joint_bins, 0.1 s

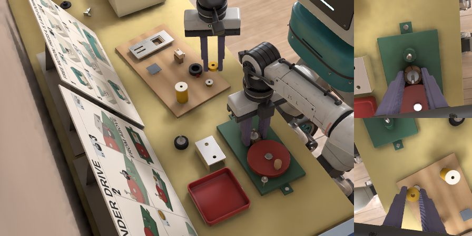R joints 100 31 -88 113 -79 93 -158, 379 -90 99, 0 0 -100, 87 -49 0, 25. L joints 89 36 -89 116 90 -91 -12, 382 114 30, 0 0 -100, -100 4 0, 34. Torso joints 204. Base. Camera 776 627 931, -22 -58 -79, -89 45 -8

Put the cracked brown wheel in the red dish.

128 128 128 128 128 128 128 0 130 128 130 128 131 126 128 48 128 128 128 128
